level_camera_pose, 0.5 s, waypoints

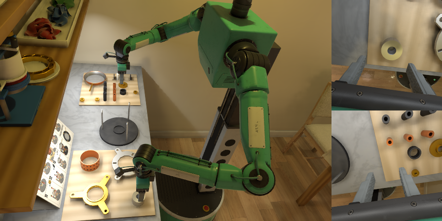R -146 829 1207, 0 100 0, -15 0 99, 46. L 26 888 532, 0 100 0, -10 0 100, 78. Base. Camera 1015, 9 65 76, 99 -14 0
R463707552500600500485500599046 L506722383500600500490500600078 B500500500

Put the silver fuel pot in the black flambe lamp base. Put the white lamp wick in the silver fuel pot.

R456711582500600500485500599046 L505737387500600500492500600078
